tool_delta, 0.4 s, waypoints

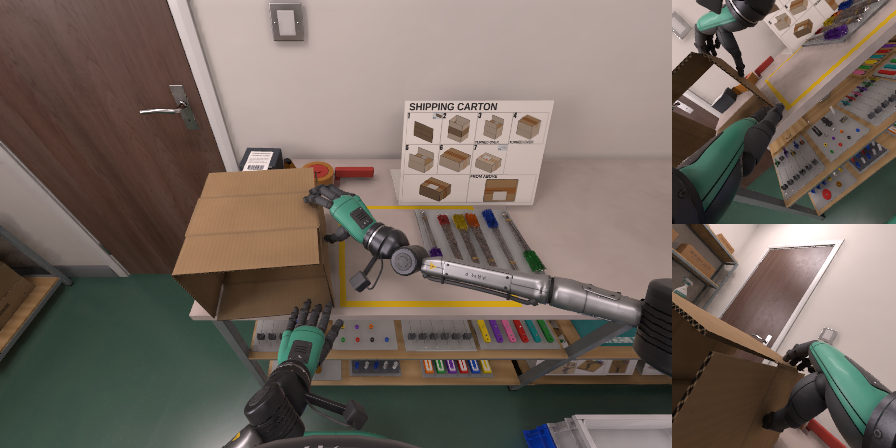R -37 440 432, -60 62 52, -40 -78 47, 85, tips 15 -3 124, 21 97 125, 4 98 125, -12 96 122, -27 95 107. L -40 595 196, 3 98 18, -15 18 -97, 23, tips 55 -104 74, 28 -143 98, 4 -141 114, -18 -144 98, -39 -121 88. Base. Head 0 45. Camera 1417, 0 73 69, 100 0 0

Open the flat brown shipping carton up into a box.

R498496503501500501485t500501500i499497500m500494501r500501500l500501499 L478520475499496481506t500500500i499499499m500487488r500500499l499498497 B500500500
